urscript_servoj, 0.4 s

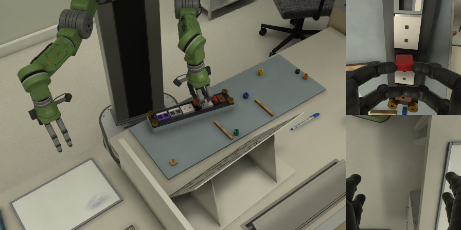R joints 35 -26 89 38 136 125 86, 407 -428 92, 0 0 -100, 97 25 0, 126, tips 18 -74 147, 18 74 147, -18 74 147, -18 -74 147. L joints -20 -31 71 66 36 -127 63, 448 107 76, 13 12 -98, -99 0 -13, 19, tips 19 18 131, 18 -16 130, -18 -7 127, -18 6 127. Torso joints 683. Base. Camera 1370 -361 1129, -63 24 -74, 37 93 -2
servoj([0.6160, -0.4573, 1.5547, 0.6579, 2.3781, 2.1831, 1.5024]) # right
rq_move(0) # right
set_thumb([0.018, -0.074, 0.147]) # right
set_index([0.018, 0.074, 0.147]) # right
set_middle([-0.018, 0.074, 0.147]) # right
set_ring([-0.018, -0.074, 0.147]) # right
servoj([-0.3493, -0.5338, 1.2428, 1.1535, 0.6211, -2.2175, 1.1045]) # left
rq_move(217) # left
set_thumb([0.019, 0.018, 0.131]) # left
set_index([0.018, -0.016, 0.130]) # left
set_middle([-0.018, -0.007, 0.127]) # left
set_ring([-0.018, 0.006, 0.127]) # left
set_torso([0.683])
set_base([0.000, 0.000, 0.0000])

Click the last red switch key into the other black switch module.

servoj([-0.3198, -0.5321, 1.2346, 1.1547, 0.6460, -2.1983, 1.0752]) # left
rq_move(247) # left
set_thumb([0.019, 0.010, 0.127]) # left
set_index([0.018, -0.003, 0.124]) # left
set_middle([-0.018, -0.003, 0.125]) # left
set_ring([-0.018, 0.004, 0.125]) # left
